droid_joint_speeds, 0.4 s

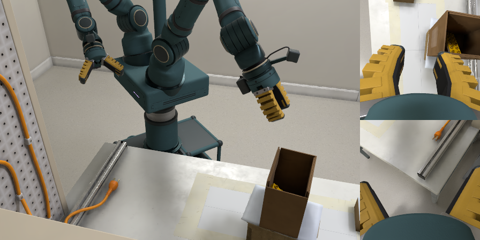R joints -17 41 37 119 52 -1 83, 360 272 233, 7 82 -57, 100 -8 0, 87. L joints 115 11 48 79 130 -56 73, 104 804 322, -29 51 -81, 82 57 6, 38. Torso joints 105. Camera 650 1311 787, -40 -72 -57, -87 49 -1

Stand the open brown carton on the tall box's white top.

[-0.01, -0.01, -0.01, 0.00, 0.00, 0.01, 0.00, 0.00, -0.02, -0.30, -0.23, 0.26, 0.31, 0.16, -0.13, 0.58, -0.003]
